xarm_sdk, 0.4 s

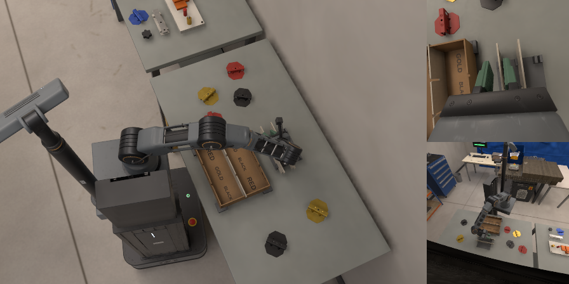R 78 -537 95, 72 17 -67, 22 -98 0, 22. Base. Camera -542 -162 1613, 38 -8 -92, -18 -98 2
arm.set_servo_cartesian([77.9, -537.0, 94.8, -179.7, -47.8, 12.5])
arm.set_gripper_position(203)
base.move(0.0, 0.0, 0.0)

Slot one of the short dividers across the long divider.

arm.set_servo_cartesian([78.5, -537.1, 81.0, -179.6, -47.8, 12.6])
base.move(-0.1, 0.0, 0.0)
